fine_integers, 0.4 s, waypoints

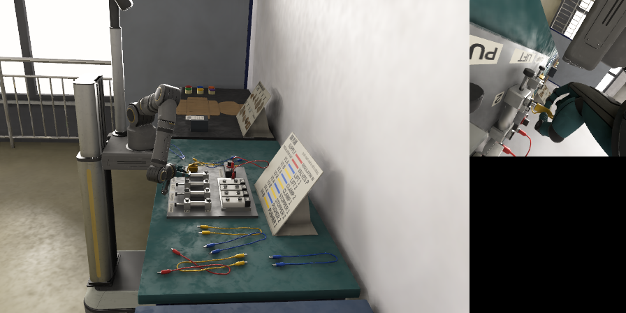R 280 -171 82, 89 33 -33, -33 94 5, 2, tips 17 28 90, 18 46 92, 6 38 53. Base. Camera 285 -1752 832, 11 92 -39, 99 -10 6
27985,-17056,8218,-2916,18896,2734,178,1689,2769,9011,1818,4626,9163,571,3786,5270,0,0,0

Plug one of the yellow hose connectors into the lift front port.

28024,-17072,8104,-2916,18897,2732,0,1964,4470,8109,1888,3193,8227,573,3784,5279,6,5,1
